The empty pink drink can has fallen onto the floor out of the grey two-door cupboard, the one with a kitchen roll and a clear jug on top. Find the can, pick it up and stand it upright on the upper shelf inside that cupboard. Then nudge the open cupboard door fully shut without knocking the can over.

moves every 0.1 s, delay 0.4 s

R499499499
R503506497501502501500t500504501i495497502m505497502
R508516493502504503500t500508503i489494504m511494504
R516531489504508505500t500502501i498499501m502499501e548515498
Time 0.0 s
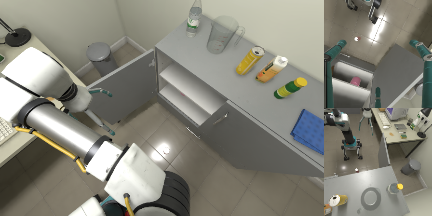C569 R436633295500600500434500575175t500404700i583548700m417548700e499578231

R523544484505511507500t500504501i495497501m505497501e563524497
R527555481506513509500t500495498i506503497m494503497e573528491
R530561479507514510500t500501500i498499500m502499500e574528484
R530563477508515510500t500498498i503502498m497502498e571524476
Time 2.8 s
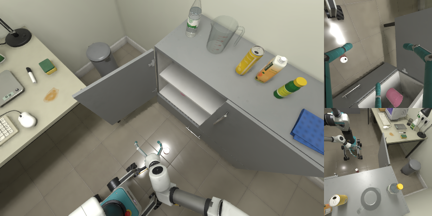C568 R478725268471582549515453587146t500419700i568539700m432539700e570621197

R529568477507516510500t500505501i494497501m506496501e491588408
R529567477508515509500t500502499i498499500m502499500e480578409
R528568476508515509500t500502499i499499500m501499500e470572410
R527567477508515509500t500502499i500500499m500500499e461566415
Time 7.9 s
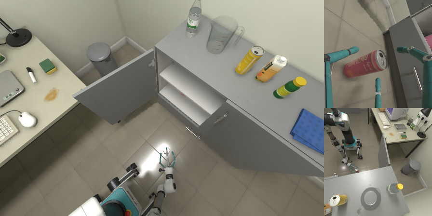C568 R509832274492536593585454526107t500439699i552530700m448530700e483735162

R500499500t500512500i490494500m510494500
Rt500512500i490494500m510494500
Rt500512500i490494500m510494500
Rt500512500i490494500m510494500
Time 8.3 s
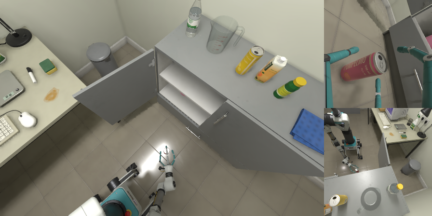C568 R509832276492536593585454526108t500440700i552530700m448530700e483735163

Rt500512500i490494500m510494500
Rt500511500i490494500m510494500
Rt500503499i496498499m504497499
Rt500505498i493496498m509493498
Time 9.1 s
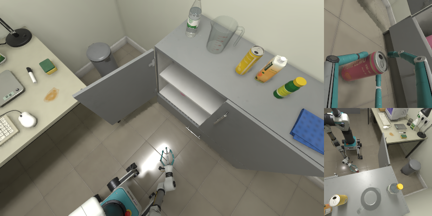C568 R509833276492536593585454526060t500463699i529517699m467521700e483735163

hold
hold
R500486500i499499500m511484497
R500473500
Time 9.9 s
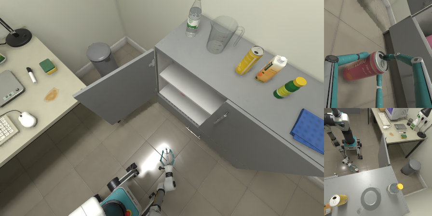C568 R509831276492537593585454526048t500466699i518510696m470521699e482735159

R502436505m511483497
R503434508501502500500
R506432513501503500500
R509429517501504500500
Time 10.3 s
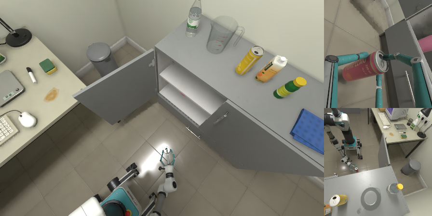C568 R509815276492537592585454526048t500466699i517510696m469521699e482734143

R510427521501505500500
R511426522501506500500
R511426522501506500500e611465510
R512428521501506500500e604460520
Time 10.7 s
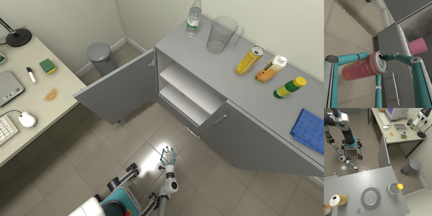C568 R511795279494537593585454524048t500465699i517510696m468520699e494731132

R512430520501506501500e585461526
R512432519500506501500e565466527
R512431520499506500500e550471528
R512431521499506500500e541474529
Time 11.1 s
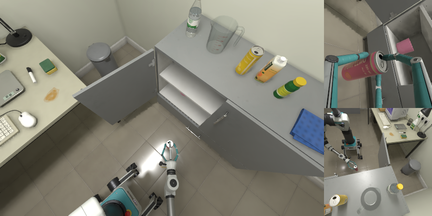C568 R515772286500536593586453518048t500465699i517510696m468520699e526722133

R511430521499506500500e535476531
R511429522499506500500e531477533
R511429522499506500500e527478535
R511429523500506499500e524479537
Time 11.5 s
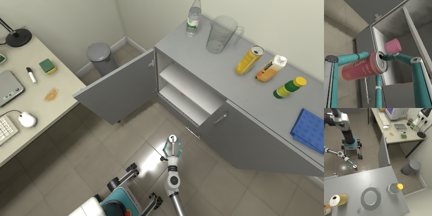C568 R519753292506536593588454512048t500465699i517510696m468520699e541714140

R511429522500506499500e522478539
R511428523500506499500e521477541
R511428523500506500500e519475543
R511428523500506500500e518473544
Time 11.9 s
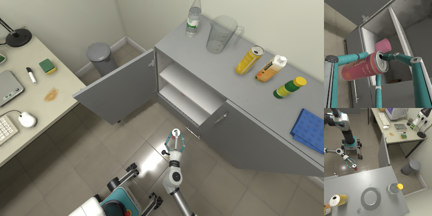C568 R524728300512537592589454506048t500465699i517510696m468520699e553705153

R511431522500506500500e516472544
R510434520499506500500e513471542
R509444517499505500500e510474535
R506455513500504500500e507478527
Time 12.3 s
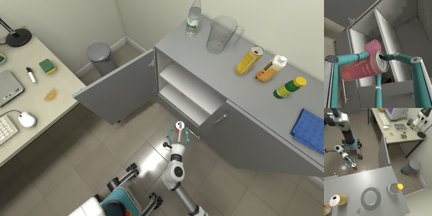C568 R528706307518536591589454501048t500465699i517510696m468520700e559697166

R503471508e505486516
Re503493508
hold
hold
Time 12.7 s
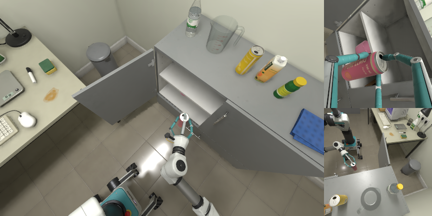C568 R532689312523537590589454496048t500465699i517510696m468520700e562691176

hold
hold
R502500512
R506501525
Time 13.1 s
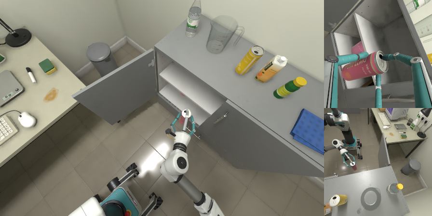C568 R533682314525537590589454494048t500465699i517510696m468520700e563687180

R510502542e494495525
R513502554e492493533
R515502562e490490539
R516503566e487490542
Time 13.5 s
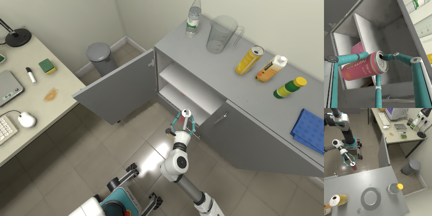C568 R533682317525536590589454494048t500465699i517510696m468520700e563687182

R517502565e486490542
R516502562e484489541
R516502559e483489540
R515502558e481488539
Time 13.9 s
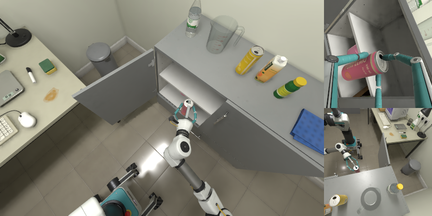C568 R538683334525537590589454494048t500465699i517510696m468520700e560684193

R515502557e479486540
R515502557e477485540
R514501554e476485539
R513501549e475485537
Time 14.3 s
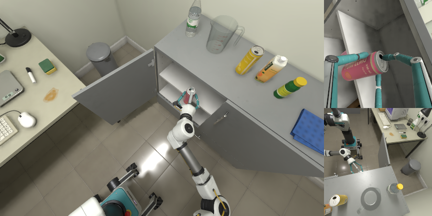C568 R544684354525537590589454494048t500466699i517510696m468520700e555680206

R510504539e478489530
R507506528
R504509518
R502510511
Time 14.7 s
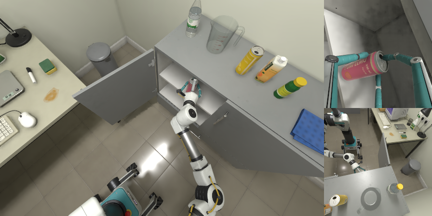C569 R549685371525537590589454494048t500466699i517510696m468520699e548675218

R501507506
Rt500510499m513484496
R499501501
hold
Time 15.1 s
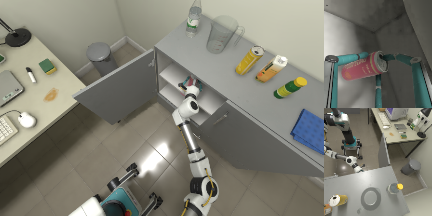C569 R551688378525537590589454494048t500466699i517510696m468520699e544674224

hold
hold
hold
hold
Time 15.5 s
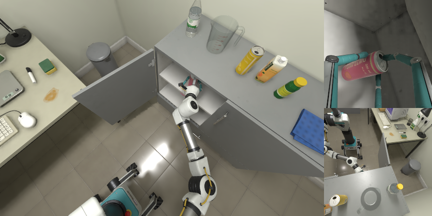C569 R551689379525536590589454494049t500465699i517510696m468519699e543674224

hold
R498499499
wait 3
Rt500509498m509489497
Rt500503499m503496499
Rt500499500m499500500
Rt500498500i501501500m499500500
Rt500498500i502501500m499500500
R499499500t500498500i503502500m498501500
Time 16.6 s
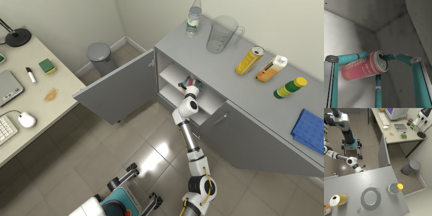C569 R551689379525536590589454494049t500465699i517510696m468520699e543675224

Rt500495500i508504501m495502500
Rt500490500i519511502m490505500
Rt500485500i523513503m487507500
Rt500483500i523513502m486508500
Rt500483500i519511501m485508500
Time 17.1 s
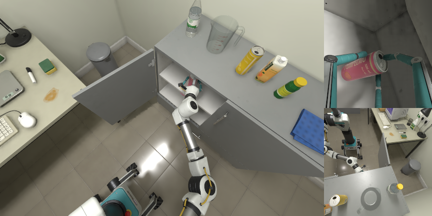C569 R551689379525536590589454494055t500461699i519511696m465521699e543675224

Rt500486500i516509500m487507500
Rt500493500m493504500
Rm499501500
R498499498m501499500
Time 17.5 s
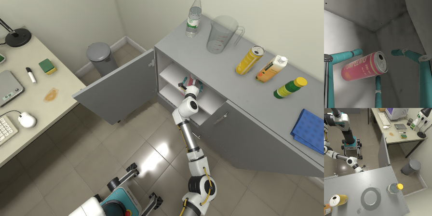C569 R551689379525536590589454494099t500443699i546526699m450529700e543675224

R496498488
R492498477
R489497466e518512476
R486496460m501500500e520513471
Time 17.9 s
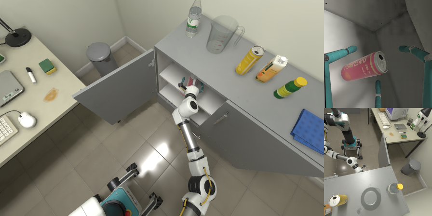C569 R551689379525536590589454494122t500433699i558533699m441534700e543675224

R482495456e519513470
R477495455t500502500i498499500m502499500e516514471
R468492453t500505500i494497500m505497500e512514474
R461490452t500503500i498499500m502499500e509514477
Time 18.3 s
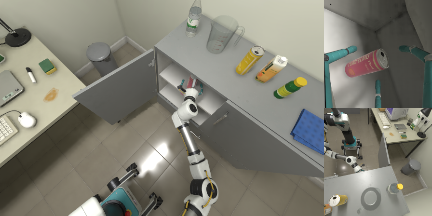C569 R549689372525536590589454494122t500433699i558533699m441534700e548678217

R455488451t500503500i497498500m503498500e506514481
R455487453m500499500e503512484
R459489458i499500500m501499500e501511488
R467490466e500508492
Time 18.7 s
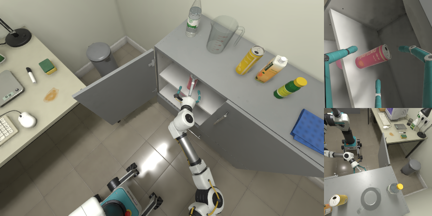C569 R543688360525536590589454494117t500435699i556532699m444533700e552681210

R477494478
R488497488
hold
hold
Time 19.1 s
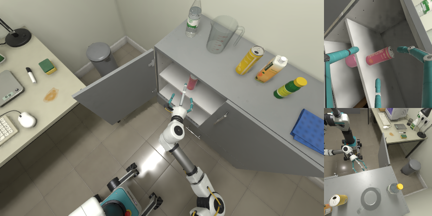C568 R530684345525536590589454494112t500438699i554531699m445531700e553685205

hold
hold
R498497500e496503500
R498491500500500499500e485511499
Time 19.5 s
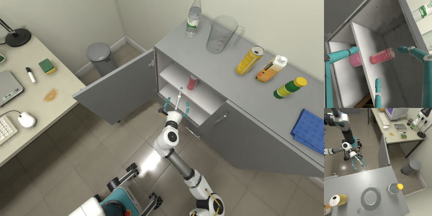C568 R524683339525536590589454494112t500438699i554531699m446531700e553687203

R498484500e474516498
R498477500e465514496
R498471500501501499500e461506495
R499466499e460498495
R498461499e460492497
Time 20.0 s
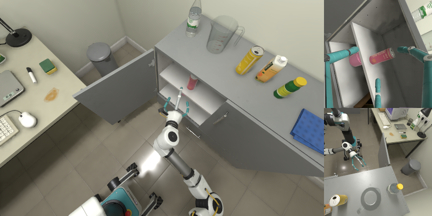C569 R525683341525536590588454494112t500438699i554531699m446531700e551691205

R499463499e464487497
R499466500e469483496
R499469500500500499500e473480495
R499471500e476478494
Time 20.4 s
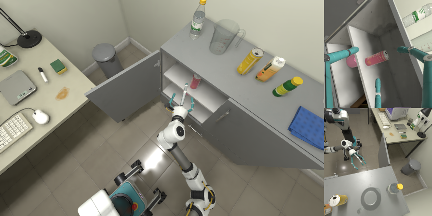C568 R534684348526535590588453493112t500438699i554531699m446531700e551702212

R498471500e476477495
R499472500e478475495
R498471500e477475496
R499472500e478474495
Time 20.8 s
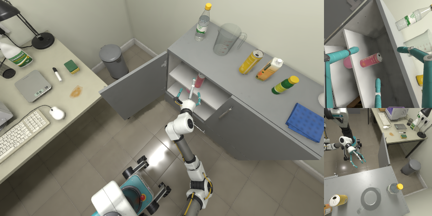C568 R547687359526535590588453494112t500438699i554531699m446531700e552710222

R499472500e478473496
R499471500e478472496
R499471500e478472497
R500472500e478472497
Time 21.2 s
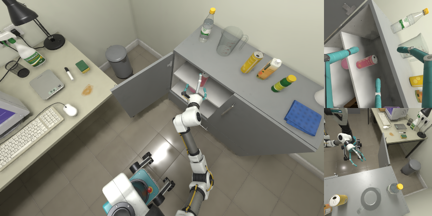C568 R558690369526535590588452494112t500438699i554531699m446531700e556714230

R499473500e478472498
R499473500500500501500e478472498
R499473500e478472499
R499473500e477472500
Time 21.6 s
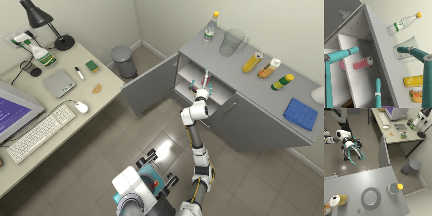C568 R569693379526535590588452494112t500438699i554531699m446531700e560717238

R499474501e476472501
R499476501499500500500e474473501
R499479501e473474501
R499484500e473479501
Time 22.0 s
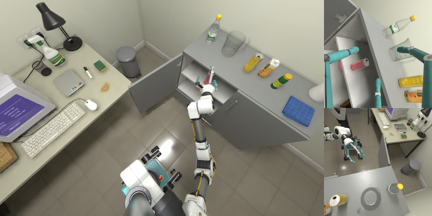C568 R579695387525535590588453494112t500438699i554531699m446531700e563719246

R499491500e474488502
R499496500e480495503
hold
R500499500500501500500
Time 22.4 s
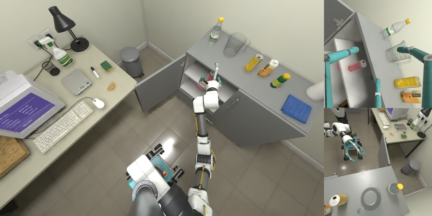C568 R587698395525536590588453494112t500438699i554531699m446531700e563721253

hold
hold
hold
B500500503
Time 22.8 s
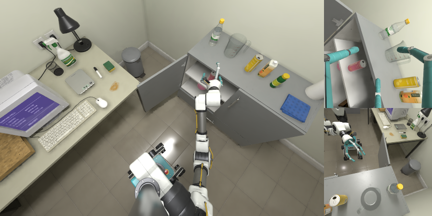C568 R590700396525536590588453494112t500438699i554531699m446531700e560722255

R498498500 B500500512
B500500525
B500500538
B500500550
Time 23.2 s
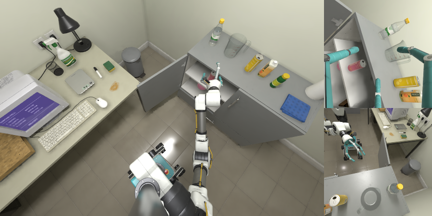C568 R590700396526536590588454494112t500438699i554531699m446531700e559722256

B500500560
B500500569
B500500575
B500500580
